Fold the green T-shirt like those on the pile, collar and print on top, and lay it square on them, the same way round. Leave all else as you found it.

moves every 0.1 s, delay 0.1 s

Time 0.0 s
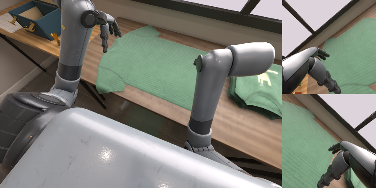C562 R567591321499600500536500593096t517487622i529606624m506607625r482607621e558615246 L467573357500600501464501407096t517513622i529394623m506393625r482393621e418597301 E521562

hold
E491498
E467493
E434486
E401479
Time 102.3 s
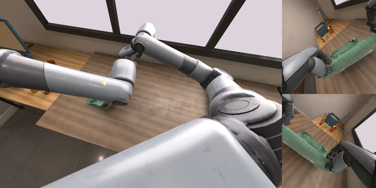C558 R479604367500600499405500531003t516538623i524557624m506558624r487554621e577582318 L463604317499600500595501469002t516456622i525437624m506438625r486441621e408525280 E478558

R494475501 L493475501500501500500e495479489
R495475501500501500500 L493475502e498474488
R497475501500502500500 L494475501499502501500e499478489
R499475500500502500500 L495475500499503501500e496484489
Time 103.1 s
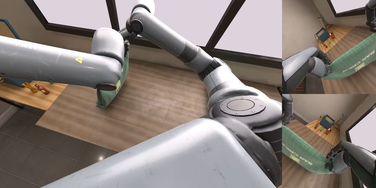C558 R477585367499600500407499538003t516538623i524557624m506558624r487554621e574575323 L458584318497600501593503462002t516456622i525437624m506437625r486441621e404512271 E478558

R503476495501506502500 L494476500501505502500e498480483
R504477495501506502500 L493476499500506502500
R503478495501506502500 L493478500500506502500
R502478495501506502500 L492479500501506502500
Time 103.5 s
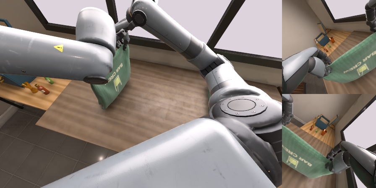C558 R478573365495600502412495546003t515538623i524557625m506558624r487554621e575572324 L454572318494600502588506454002t517456622i525437624m506437625r486441621e402503263 E478558

R502480495501506501500 L493480500501506502500
R502481494500506501500 L493480500501506502500
R502482494501506501500 L493481499501506501500
R501482494501506502500 L493483499501506501500
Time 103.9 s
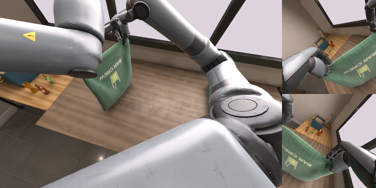C558 R479565363494600504416492554003t515538623i524557625m506558624r487554621e575569325 L451564318492600505584509446002t517456622i525437624m506437625r486441621e398501257 E478558

R501483493501506501500 L493484499501506502500
R501485492501505501500 L492484499501506502500
R501486492501505501500 L492485498501506501500
R501486492501506501500 L493487498501506501500
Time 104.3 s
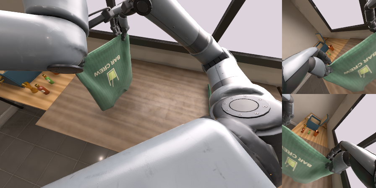C558 R479559360492600506421490560003t515538623i524557625m506558624r487554621e575567326 L448558318491599506579511440002t517456622i525437624m506437625r486441621e396501252 E478558

R501487492501506501500 L493488498501505501500
R501488492501506501500 L493488498501505501500e495497486
R501489492501505501500 L494489499501505501500
R500491493501505501500 L494490498501505501500
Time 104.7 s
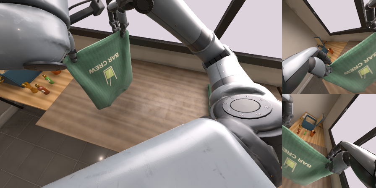C558 R480553357491599508427488567003t515538623i524557625m506558624r487554622e574565327 L445553317490599509574513434002t517456622i525437624m506437625r486441621e393501246 E478558

R500492493501505501500 L494491498501505501500
R500492494500504501500 L495492499501504501500
R500495496500502500500 L497496499
L499499499500501500500
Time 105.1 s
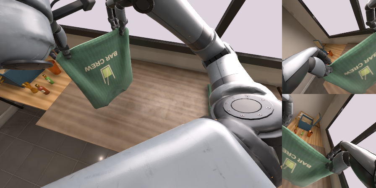C558 R480550354490599509431486571003t514538623i524557625m506558624r487554622e573563328 L443549317489599511569515429002t517456622i525437624m506437625r486441621e391501241 E478558

R500500500 L500500500
hold
hold
hold
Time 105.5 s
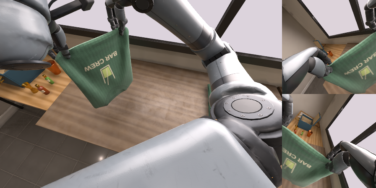C558 R480550354490599509431487571003t514538623i524557625m506558624r487554622e573562328 L442549317489599511569515429002t517456622i525437624m506437625r486441621e390501241 E478558

R500499499
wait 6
R501499500
hold
R500499500500501500500 L500499500
R501499499500502500500 L498499502500502500500
R501499498500504500500 L496499504500504500500
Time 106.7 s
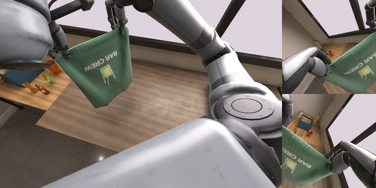C558 R480550354490599509432487572003t514538623i524557625m506558624r487554622e573562328 L442549317489599511568515429002t517456622i525437624m506437625r486441621e390501241 E478558

R501499497500505500500 L495499504500505500500
R501499497500506500500 L495499505500506500500
R502499497500507500500 L494499506500507500500
R503499497500507500500 L494499507500507500500
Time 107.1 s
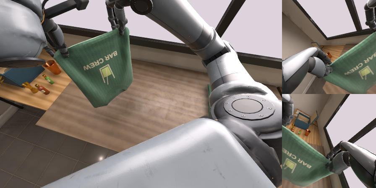C558 R480549353491599510437486576003t514538623i524557624m506558624r487554622e572561328 L441549319490599511563515424002t517456622i525437624m506437625r486441621e389503239 E478558

R502499497500508500500 L494499507500508500500
R501498496500508500500 L493498507501508500500
R501498496500508500500e501490502 L493499507501508500500
R501499496500508500500e505486501 L494499507500508500500
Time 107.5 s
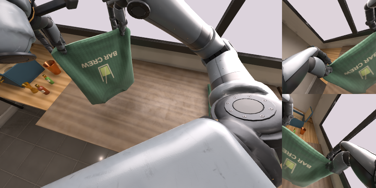C558 R481549351492599511447486584003t514538623i524557624m506558624r487554622e572559329 L437548323491599513553515417002t517456622i525437624m506437625r486441621e385506235 E478558

R502499496500507500500e502487501 L495499508500507500500
R502498496500507500500e502488501 L495499508500507500500
R501498497500507500500e499488502 L495499507500507500500
R500499497500506500500e501488501 L496498506500506500500
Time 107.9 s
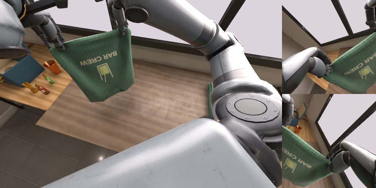C558 R482549350493599512455486589003t514538623i524557624m506558624r487554622e572555329 L435548326493599513544515412001t517456622i525437624m506437625r486441621e384507234 E478558

R500499497500505500500 L497499505500505500500
R501498498500504500500e502491500 L498498504501504500500
R501500499e501494500
Re500498500 L500500500
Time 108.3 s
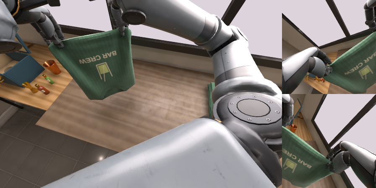C558 R482548349494599512463486592003t514538623i524557624m506558624r487554622e573550330 L434548329494599514537515408001t517456622i525437624m506437625r486441621e384509232 E478558

hold
hold
hold
hold
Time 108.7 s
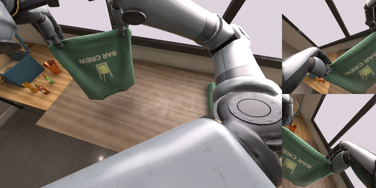C558 R482548349494599512463487592003t514538623i524557624m506558624r487554622e573550330 L434548329494599514537515408001t517456622i525437624m506437625r486441621e384509232 E478558

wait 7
B500500501
B497500508
B491500522
R499499498 B484499538
